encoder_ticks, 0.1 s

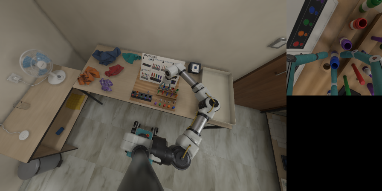R joints 93 28 -90 79 -92 89 48, 608 -65 74, 1 0 -100, -100 -4 -1, 33, tips 0 -24 199, 20 11 199, -20 11 199. Torso joints 280. Base. Camera 115 11 999, 34 11 -93, 29 -96 0
3110,2372,1029,2946,996,3061,2594,33,0,-24,199,20,11,199,-20,11,199,280,0,0,2048

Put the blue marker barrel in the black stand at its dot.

3110,2376,1029,2951,996,3061,2596,22,0,-15,199,17,9,199,-16,9,199,280,0,0,2048
